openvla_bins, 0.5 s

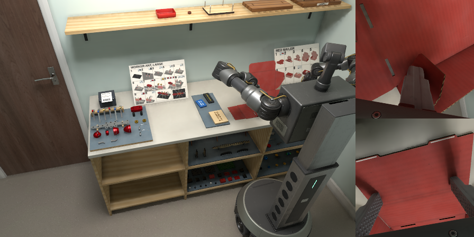R 888 -131 1987, -32 76 57, 23 65 -73, 100. L 588 -73 1866, 42 59 69, 88 -6 -48, 0. Base. Camera 2037, 0 -75 -66

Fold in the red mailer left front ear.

128 128 128 128 128 128 232 89 130 122 153 130 128 35 128 128 128
